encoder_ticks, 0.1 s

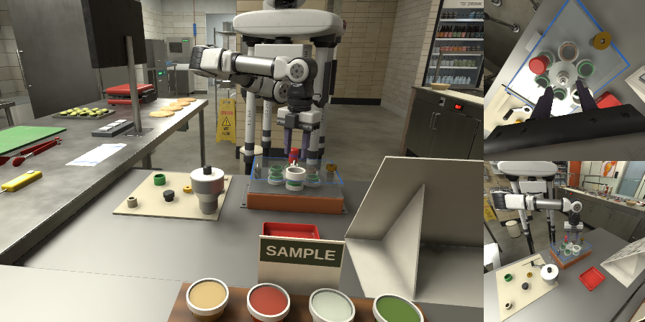R joints 34 108 -86 113 -72 87 97, 647 181 144, 0 0 -100, 32 95 0, 44. Torso joints 639. Base. Camera 1449 338 418, -87 -35 -36, -38 93 1
2439,3280,1070,3328,1234,3036,3153,44,639,0,0,2048

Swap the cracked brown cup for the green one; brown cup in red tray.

2353,3290,1058,3305,1240,3029,3434,44,638,0,0,2048
